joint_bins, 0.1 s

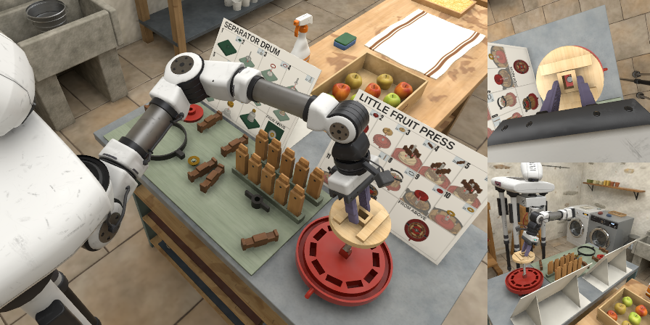R joints -19 107 83 98 68 72 12, 668 -353 243, -1 -39 -92, -100 3 -1, 32. Torso joints 682. Base. Camera 157 -489 931, 48 45 -75, 70 -71 2

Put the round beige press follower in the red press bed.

128 128 129 128 129 127 128 0 128 128 128 128
